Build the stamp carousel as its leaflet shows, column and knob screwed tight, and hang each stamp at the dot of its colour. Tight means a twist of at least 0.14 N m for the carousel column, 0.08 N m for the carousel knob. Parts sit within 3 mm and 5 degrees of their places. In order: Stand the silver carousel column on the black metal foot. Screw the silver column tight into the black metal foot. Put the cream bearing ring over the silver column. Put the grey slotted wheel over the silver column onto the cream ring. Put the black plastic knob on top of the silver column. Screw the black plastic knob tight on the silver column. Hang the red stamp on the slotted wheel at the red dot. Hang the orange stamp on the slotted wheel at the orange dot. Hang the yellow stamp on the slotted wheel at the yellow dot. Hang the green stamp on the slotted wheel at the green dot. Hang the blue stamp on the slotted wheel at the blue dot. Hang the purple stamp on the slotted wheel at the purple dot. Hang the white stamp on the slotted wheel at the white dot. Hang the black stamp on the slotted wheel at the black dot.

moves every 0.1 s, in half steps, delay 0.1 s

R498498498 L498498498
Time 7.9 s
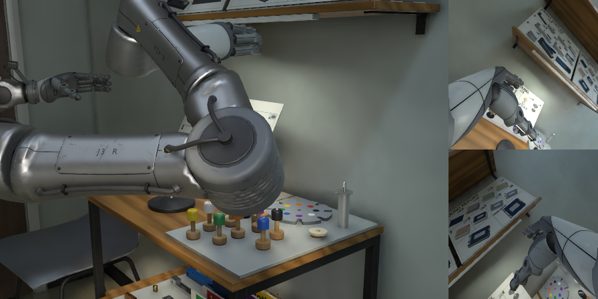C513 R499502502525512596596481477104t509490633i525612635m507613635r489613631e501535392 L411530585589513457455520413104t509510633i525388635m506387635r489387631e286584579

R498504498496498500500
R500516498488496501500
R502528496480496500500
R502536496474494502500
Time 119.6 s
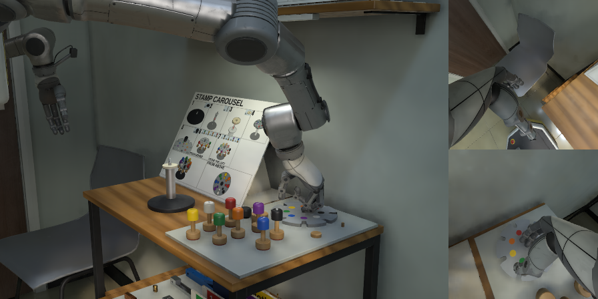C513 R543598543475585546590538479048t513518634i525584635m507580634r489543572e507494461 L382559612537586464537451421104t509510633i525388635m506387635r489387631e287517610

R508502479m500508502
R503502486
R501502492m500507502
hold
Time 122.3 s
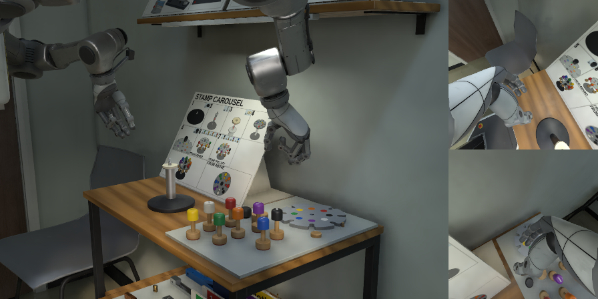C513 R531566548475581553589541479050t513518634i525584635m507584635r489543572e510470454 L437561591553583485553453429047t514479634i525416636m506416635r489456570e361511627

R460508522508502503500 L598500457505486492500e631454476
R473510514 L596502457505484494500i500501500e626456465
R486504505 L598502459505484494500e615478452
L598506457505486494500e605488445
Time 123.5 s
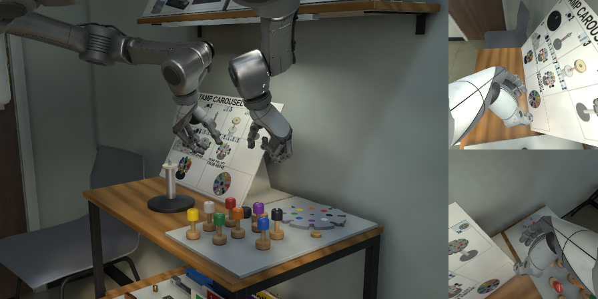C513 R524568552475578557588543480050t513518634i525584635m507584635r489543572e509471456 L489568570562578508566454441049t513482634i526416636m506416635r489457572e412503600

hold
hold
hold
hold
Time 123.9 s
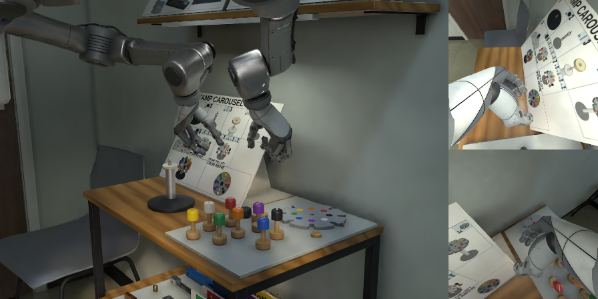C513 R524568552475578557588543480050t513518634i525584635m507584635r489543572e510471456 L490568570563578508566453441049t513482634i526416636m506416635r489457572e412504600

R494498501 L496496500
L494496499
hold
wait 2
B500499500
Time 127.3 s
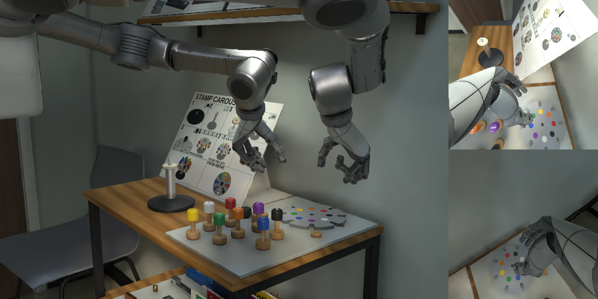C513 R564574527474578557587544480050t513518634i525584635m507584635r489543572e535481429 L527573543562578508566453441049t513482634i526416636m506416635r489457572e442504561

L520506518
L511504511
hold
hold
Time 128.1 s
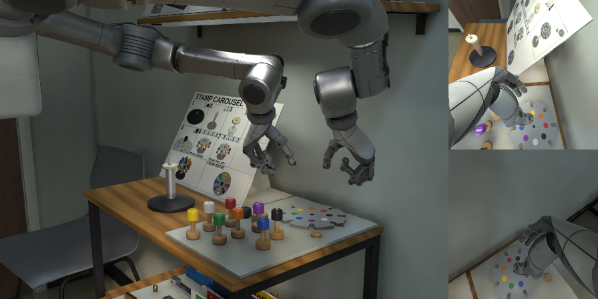C513 R566577528475578557588544479050t513518634i525584635m507584635r489543572e534485432 L533577547563577508566453441049t513482634i526416636m506416635r489457572e444505557

R504568498 L508570497
R500566500 L500568498
R496558500 L496558500
R494544499 L494544499
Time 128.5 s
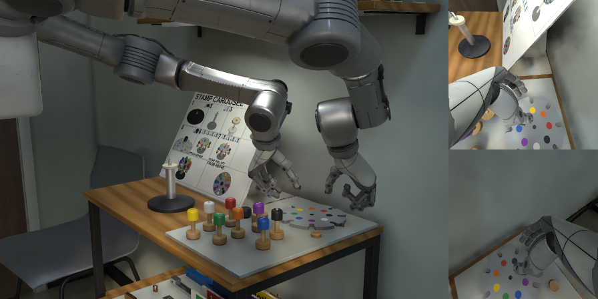C513 R568592528475578557588543479050t513518634i525584635m507584635r489543572e531496435 L536592546563577508565453441049t513482634i526416636m506416635r489457572e446513550

R494530499 L494530499500502500500
R496514500 L496514500
R496502500 L496504500
hold
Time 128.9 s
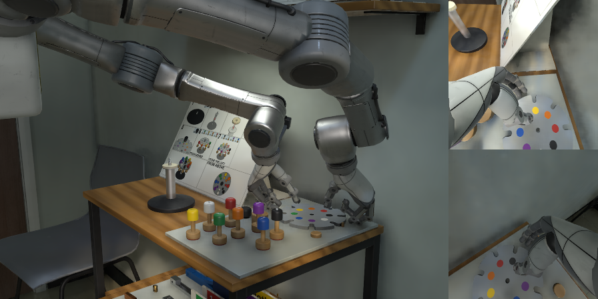C513 R567599528476578558588543479049t513518634i525584635m507583635r489543572e530502437 L536600546563577507565453440049t513482634i526416636m507417635r489457572e446516547

Rm500502501
R494500501 Lm500498501
R490502503 L502500496
R484502505500502502500 L505502492m500497501
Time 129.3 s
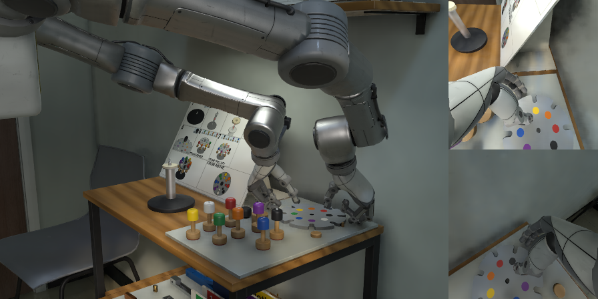C513 R567599528476578558588543479049t513518634i525584635m507582635r489543572e529502437 L536600546563577507565453440049t513482634i526416636m507418635r489457572e446516546

R481502506500500504500m499503501 L507502493498500498500
R483502507501498506500 L505502494496500496500
R488502503503496508500 L502500496495502491500m499497501
R492502501505494511500m499502502 L502500496493506487500m499498501
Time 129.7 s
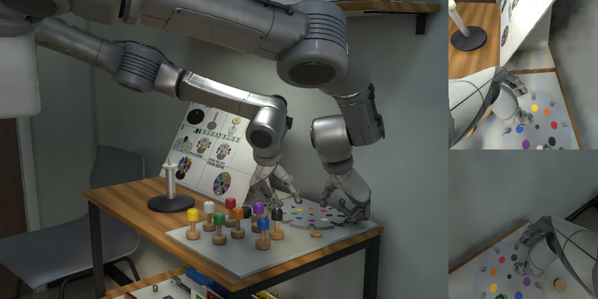C513 R565599529474577558587544479050t513518634i525584635m507584635r489543572e529502437 L537599545564577507564452440050t513482634i526416636m508416635r489457572e447516545

R492502501507494515500 L500500498491508485500
R494502499508492517500 L498500500491508485500
R494502499510490517500m499500501 L498500500490508483500m499501501e469518531
R494502499510490517500m499499501 L496500500490510483500m498502501
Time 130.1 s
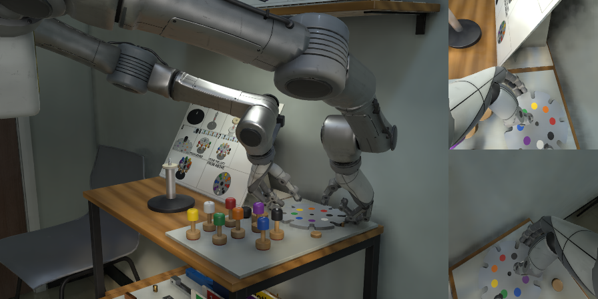C513 R566598529465572560584553485051t513518634i525584635m507586636r489543572e529507434 L537598545571571500557444440051t513482634i526416636m507413635r489457572e443517551

R494502499509494515500 L498500500491508485500
R492500501507496513500m499498501 L500498498493506487500m498503501
R490492503505496509500m499498501 L500490496m499503501
R490482503m499497500 L502478496m499505501
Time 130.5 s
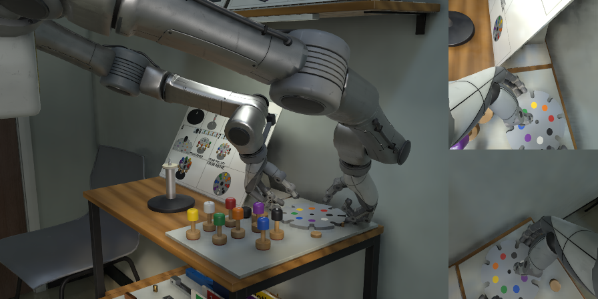C513 R566597528457567561580560491051t513518634i525584635m507587636r489543572e528512431 L536598545576565494549437440051t513482634i526416636m506413636r489457572e437519558

R490462503m500495499 L502460496
R490440503m500492498 L498442496m501509499
R488422503m500490498 L498424496m501510498
R484412501m500490498 L494414495m501511498
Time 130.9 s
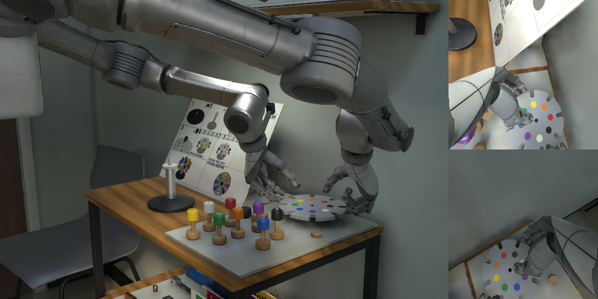C513 R566589528456566562579560492052t513518634i525584635m506589636r489543572e530507428 L536589545576564493549436440052t513482634i526416636m506411637r489457572e436516561

R466418495m500489498 L477420488m500512497
R443434487m501488498e518440474 L454434478m500512497
R422456479 L434456470m500512497
R408474473m500487498 L423474465m500512497
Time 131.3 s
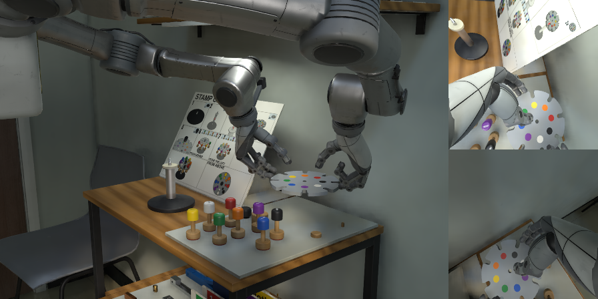C513 R559574526457566562580560492052t513518634i525584635m507588636r489543572e535493421 L529574542576564493549436440051t513482634i526416636m507414636r489457572e433508568

R402484471m500487498 L419486464
R402484471m499486497 L417488464m500512498
R402484471m500485497 L417490464
R400486473m499485497 L417488462e468514517
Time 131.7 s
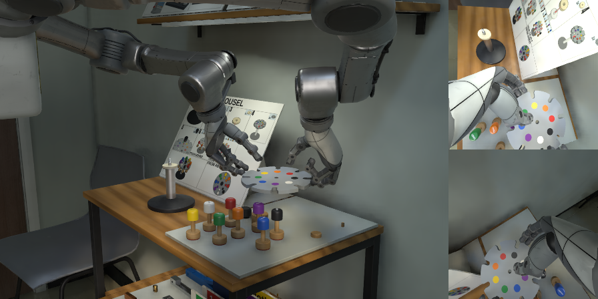C513 R539571518457566562580560492051t513518634i525584635m507586635r489543572e537481413 L508571535576564493548436440050t513482634i526416636m507415635r489457572e424507577

R398486473 L417488462m500512498
R398488471m499485497 L417488462
R400488473 L417488462
R402488473 L417488462m499513498
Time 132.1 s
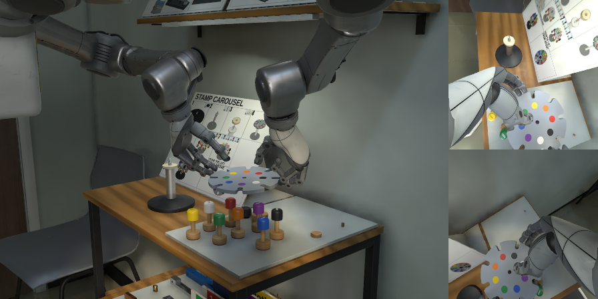C513 R522569512457566562580560491050t513518634i525584635m507585635r489543572e537477410 L492569528576564493549436440050t513482634i526416636m507415635r489457572e419509579

R402488473 L417490460m499514498
R402488473m500486497 L419490460
R406490473e499508508 L427488465m500514497e502492502
R412492476 L434488470m500515497e518468504
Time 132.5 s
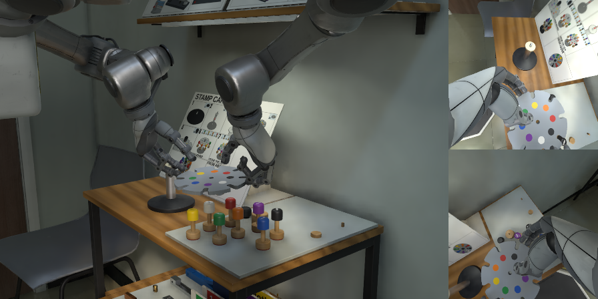C513 R504567505457566562580560491050t513518634i525584635m507584635r489543572e537478408 L473568521576565493549436440050t513482634i526416636m507414636r489457572e415512580

R423492481m500486498 L444490473e526462500
R433492484 L454492476e522472498
R455494492 L475494484m499516497e514484497
Rm499485497 Lm499516496
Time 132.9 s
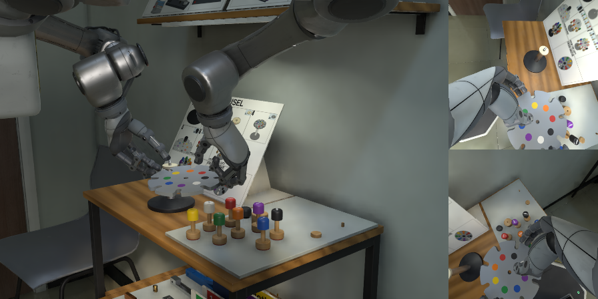C513 R492565500457566561580560491050t513518634i525584635m507585636r489543572e537480410 L461566517576565493549437440050t513482634i526416636m507414636r489457572e420506580

hold
L506498497m500517496
Rm499484496
hold
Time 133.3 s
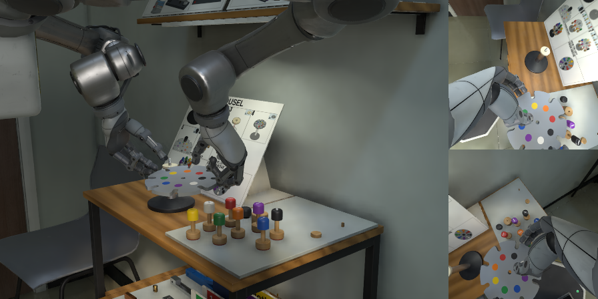C513 R491565500457566561580560491050t513518634i525584635m507585636r489543572e537480410 L461566517576565493549437440050t513482634i526416636m507415635r489457572e420505580

Rm500483496
B500501500
B500503500
Lm499517497 B500504500
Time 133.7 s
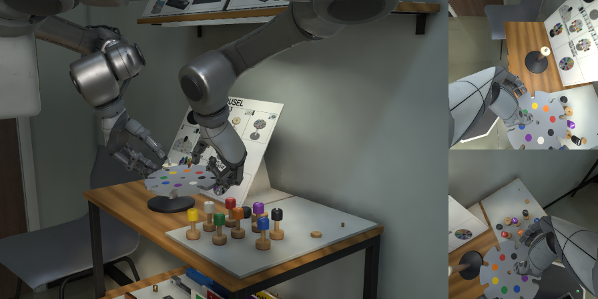C513 R491565500457566561580560492050t513518634i525584635m507585635r489543572e537480410 L460566517576565493549437440050t513482634i526416636m507415635r489457572e420505580

B500504500
Rm499483496 Lm499517496 B500505500
B500506500
Lm499517496 B500507500
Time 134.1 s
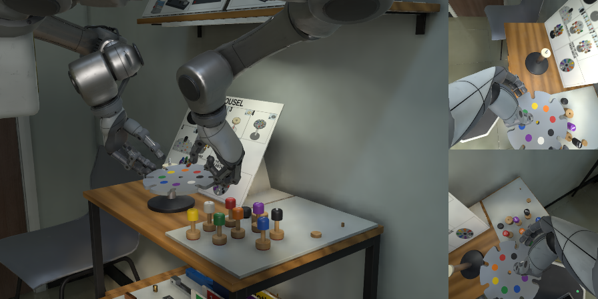C513 R490565502457566561580560491050t513518634i525584635m507585635r489543572e536480412 L459566519576565493549437440050t513482634i526416636m507416635r489457572e419505582

Rm499483496 B500508500
B500509500
B500509500
B500509500
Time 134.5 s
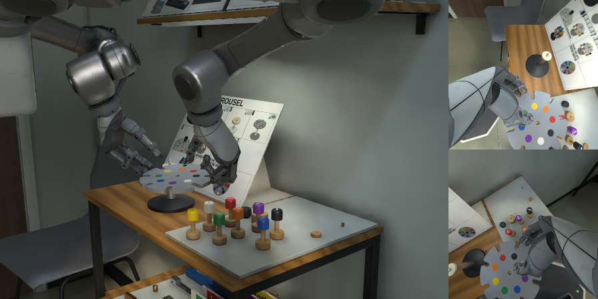C513 R488565505457566561580560491050t513518634i525584635m507584635r489543572e534480415 L457566521576565493549437440050t513482634i526416636m506416635r489457572e417505584

B500510500
Lm501517497 B500511500
Rm499482496 B500511500
B500511500
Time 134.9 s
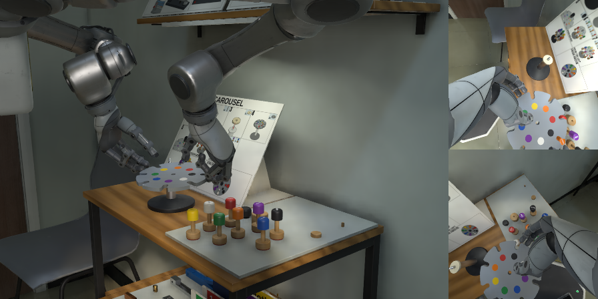C513 R485565509457566561580560491050t513518634i525584635m506584635r489543572e530480419 L454566525576565493549437440050t513482634i526416636m507416635r489457572e414505589

Rm500482496 B500511500
Lm499517496 B500511500
B500510501
B500510501
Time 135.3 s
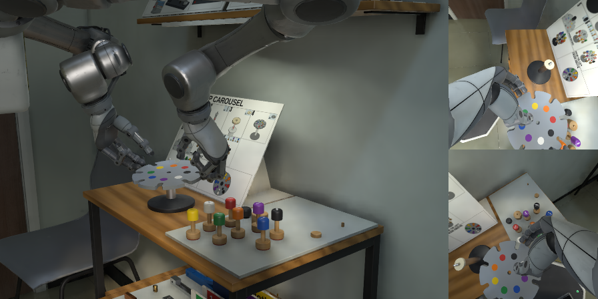C513 R482565512457566561580560491050t513518634i525584635m507584635r489543572e528480422 L451566529576565493549437440050t513482634i526416636m508416636r489457572e412505591

B500510500
B500510500
B500509500
B500509500
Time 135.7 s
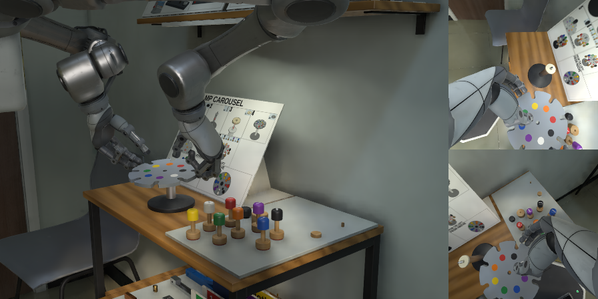C513 R480565515457566561580560492050t513518634i525584635m507584635r489543572e526480425 L449566532576565494549437440050t513482634i526416636m507416636r489457572e409505595

B500508500
B500507500
Lm499518495 B500506500
B500506500
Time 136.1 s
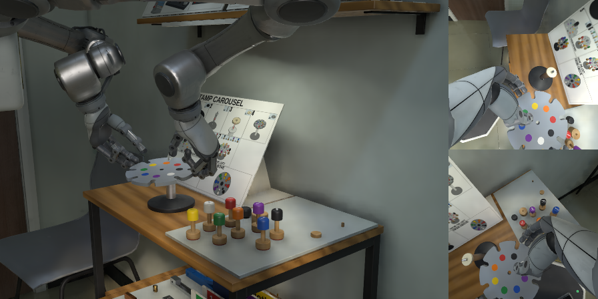C513 R478565518457566561580560491050t513518634i525584635m507584635r489543572e524480428 L447566535576565494549437440050t513482634i526416636m507416636r489457572e407505598

B500505500
Lm499517496 B500504500
B500503500
hold
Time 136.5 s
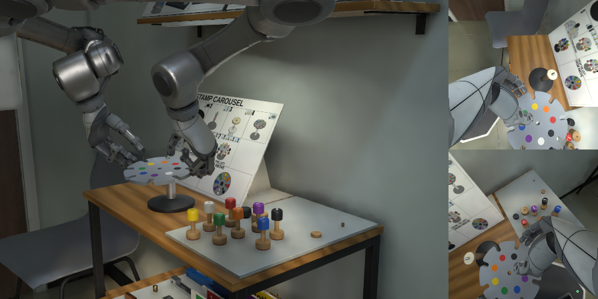C513 R477565520457566561580560491050t513518634i525584635m507584635r489543572e522480430 L445566536576565494549437440049t513482634i526416636m507417635r489457572e406505599

Lm499516497
B500501500
hold
B500503500
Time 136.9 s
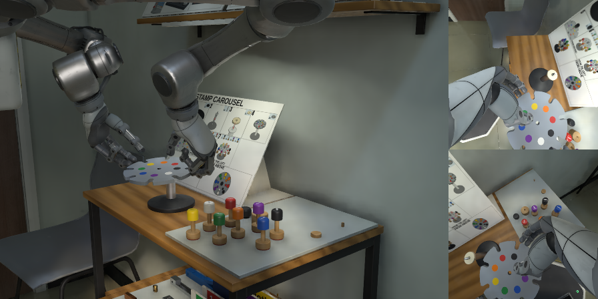C513 R476565520457566561580560492050t513518634i525584635m507584635r489543572e522480430 L445566537576565494549437440049t513482634i526416636m506416635r489457572e405505600

Rm499482495 B500504500
Lm501516497 B500505500
B500506500
Rm499483496 B500508500
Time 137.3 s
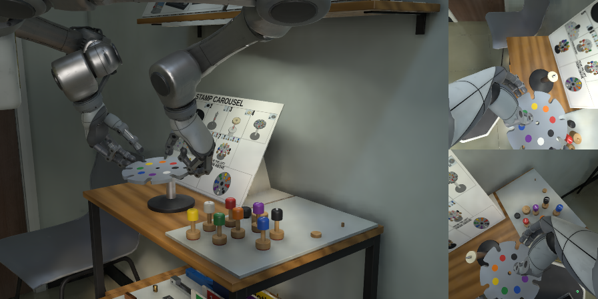C513 R475565521457566561580560492049t513518634i525584635m507583635r489543572e521480431 L444566538576565494549437440050t513482634i526416636m506416636r489457572e404505601

Lm500517496 B500509500
B500509500
Rm500484497 B500509500
B500510501
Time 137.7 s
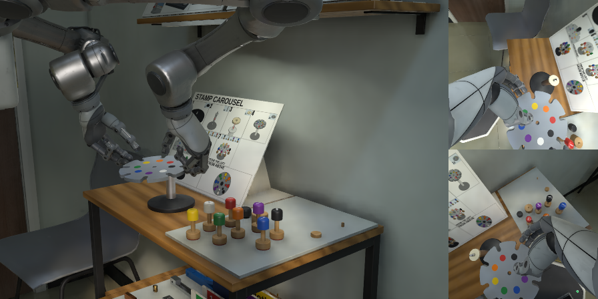C513 R473565524457566561580560492049t513518634i525584635m506583634r489543572e519480434 L442566541576565494549437440050t513482634i526416636m507415636r489457572e402505604

Lm499517495 B500510501
B500511500
Rm500483497 B500511500
B500511500
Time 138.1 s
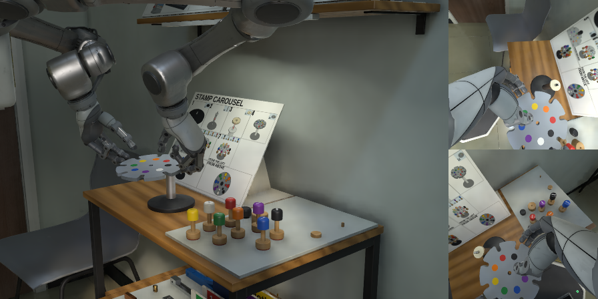C513 R470565528457566561580560492050t513518634i525584635m506584635r489543572e516480439 L439566545576565494549437440049t513482634i526416636m507417635r489457572e399505608

B500510500
Rm500482496 B500510500
Lm500515497 B500509500
B500509500
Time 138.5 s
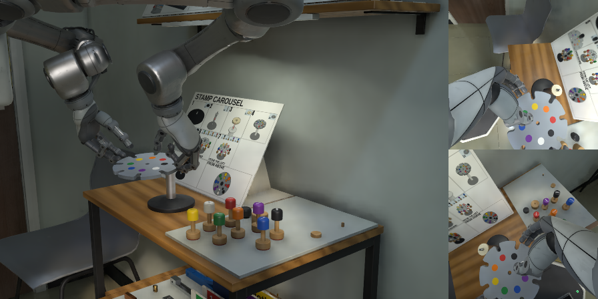C513 R467565532457566561580560492050t513518634i525584635m507585636r489543572e514480442 L436566548576565494549437440049t513482634i526416636m507417634r489457572e397505611

B500508500
Lm499515498 B500507500
B500506500
Rm499481495 B500505500
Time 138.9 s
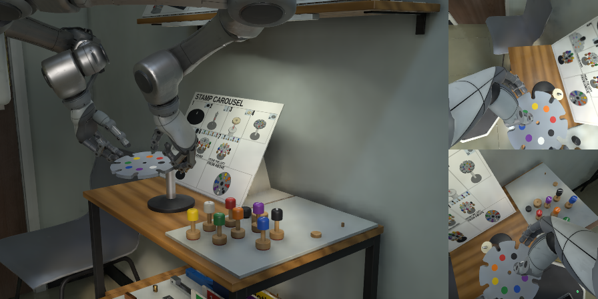C513 R465565534457566561580560492050t513518634i525584635m507585636r489543572e512480444 L434566551576565494549437440049t513482634i526416636m507416635r489457572e394505614

B500504500
B500503500
Lm500517496
hold
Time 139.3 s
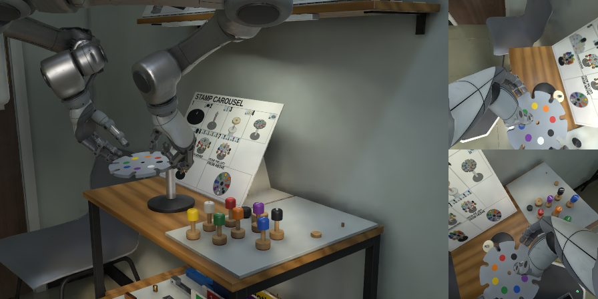C513 R464565535457566561580560492049t513518634i525584635m507583635r489543572e510480446 L433566552576565494549437440050t513482634i526416636m507415636r489457572e393505615

hold
R486498503m499483496 Le502492502
L507498495m499518495e506486501
Le506488501
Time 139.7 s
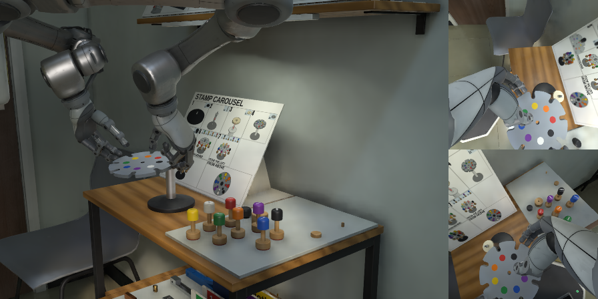C513 R464565535457566561580560492049t513518634i525584635m507583635r489543572e510480446 L433566552576565494549437440050t513482634i526416636m507415636r489457572e394505615

L507498495
Rm500484496
R486496505
R487496509 L510498499
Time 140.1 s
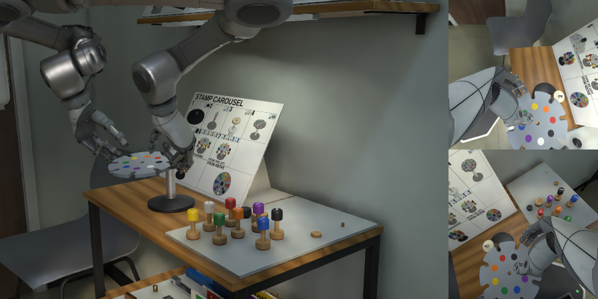C513 R464565535457566561580560492049t513518634i525584635m507583635r489543572e510480446 L433566552575565494549437440049t513482634i526416636m507416635r489457572e395503615

R497498528499500506500 L520496518496502496500
R510498547497500508500m500484497 L531496537492502497500
R515498560497498508500 L538496550492500499500
R516498564497498508500 L539496554492500499500
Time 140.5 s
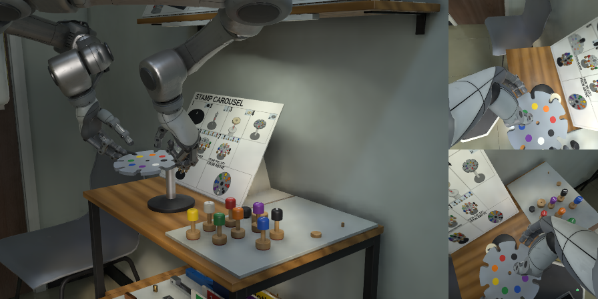C513 R468566541456567560579561490050t513518634i525584635m507584635r489543572e510479449 L436566558575566492550436442049t513482634i526416636m507416635r489457572e390500619

R516498562497498508500 L539496552492502499500
R517498560497498508500 L539496552492502499500
R517496558497500506500m498482496 L538494550492502499500
R515496556497500506500e494500544 L536494547492500499500
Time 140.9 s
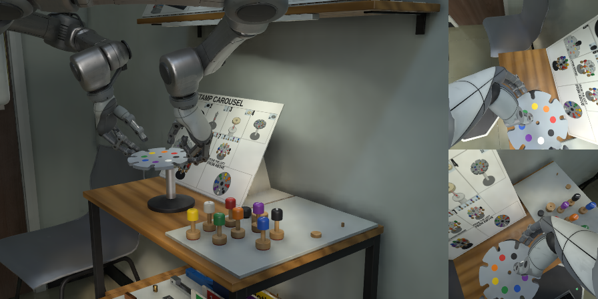C513 R475566554454569556577563487050t513518634i525584635m508585636r489543572e509479459 L444566571572568489552435445049t513482634i526416636m507417635r489457572e379492626

R510496547499498506500 L531496539
R505496537501498506500 L526496526496502498500
R496500520502500504500m500482495 L517500510m500515497
R491504509 L512504499
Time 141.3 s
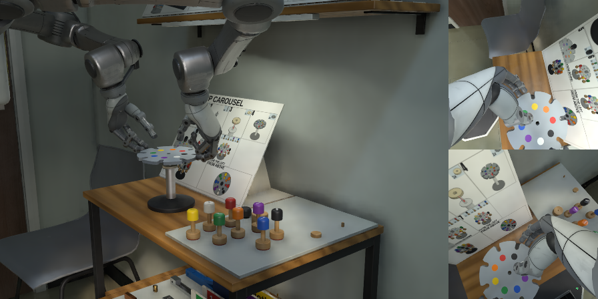C513 R478566561452569555576564486050t513518634i525584635m506584636r489543572e509478464 L447566578571569487554435446049t513482634i526416636m507417635r489457572e376490628

R488506505 L509506495
R488506505 L509506495
R488508505 L509508495
R488508505m499484496 L509508493
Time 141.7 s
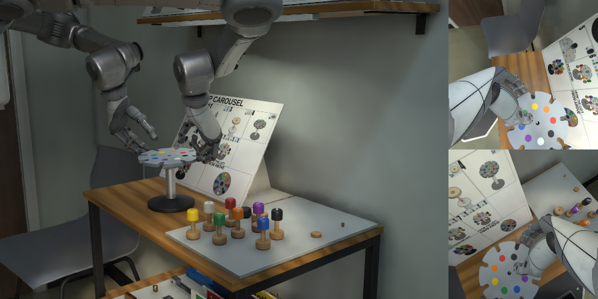C513 R479568561453569555576564485049t513518634i525584635m507583635r489543572e508480465 L447568578571569487553435446049t513482634i526416636m507416635r489457572e375491628

R488508503 L507506493
R486508503m499485497 L507506493
R486508503m500485497 L507506493e504502498
R488506503 L509506493
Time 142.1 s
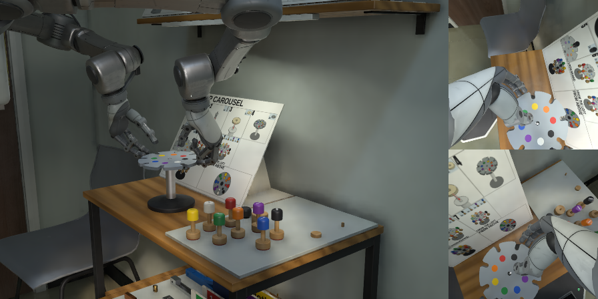C513 R479571561453569555576564485049t513518634i525584635m506583635r489543572e508481465 L447571578571569487553435446049t513482634i526416636m507416635r489457572e375492628

Rm500485497 L509502495m499515497
R486500505
R486498505m500486497
hold
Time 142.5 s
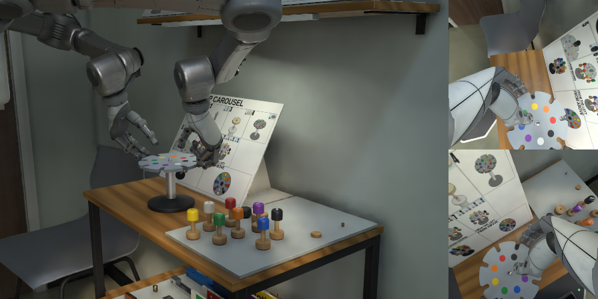C513 R479571561453569555576564485049t513518634i525584635m507583635r489543572e508482465 L447571578571569487553435446049t513482634i526416636m507416635r489457572e376492627

Rm500486497
R488500503 L507500493
R488502505m499486498 L507502495
R488502505 L509502495
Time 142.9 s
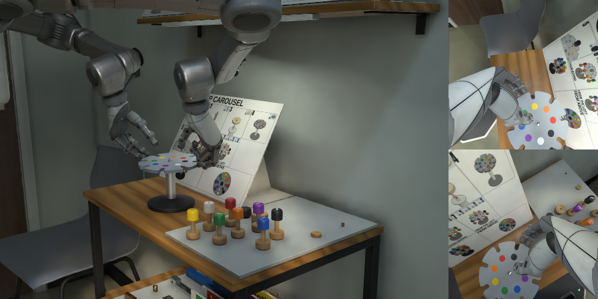C513 R479572561453569555576564485049t513518634i525584635m507583635r489543572e508482465 L447572578571569487553435446049t513482634i526416636m506416635r489457572e376492627

R488502503 L509502495
Rm500486497
L507500493
R492500501 L502498496
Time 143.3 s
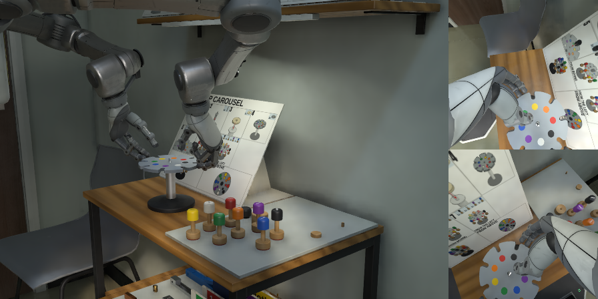C513 R479572561453569555576564485049t513518634i525584635m507582635r489543572e508482465 L447572578571569487553435446049t513482634i526416636m507417635r489457572e376493627

R498498498m499488498 L496496500m500514498
R507494495 L489494505m500512498
R515488491m499491498 L483488510m500508498
R525470486500498500500m500496498 L474476522m500503499
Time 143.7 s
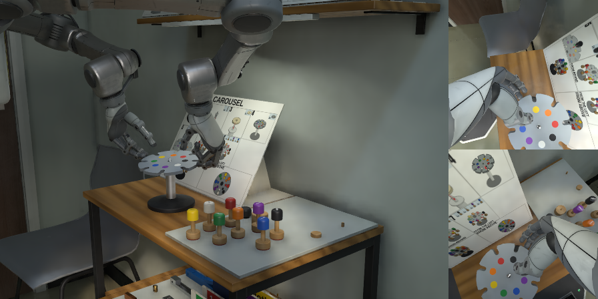C513 R480572561452568555575564486044t513518634i525584635m506574634r489543572e508482464 L446572579572568487553434446044t513482634i526416636m507428634r489457572e373493628

R536458479496496496500m500507501 L463466535m500491502
R538472475491490487500m501511502 L446462545500506502500m500488502
R536496475488484479500m500510502 L429464552501512506500m500489502
R532512477484480474500m500506501 L415474550501518510500
